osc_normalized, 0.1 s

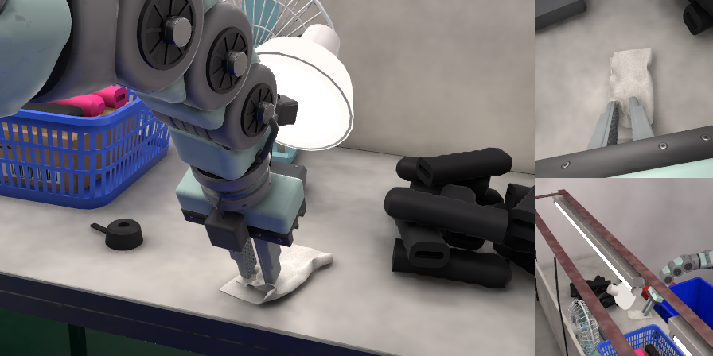R 570 -282 21, 47 -7 -88, -15 -99 1, 18. Camera 48 -402 355, 90 20 -39, 25 -97 6

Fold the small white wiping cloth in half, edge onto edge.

[-0.005, 0.002, 0.019, 0.000, 0.000, 0.000, 0.68]
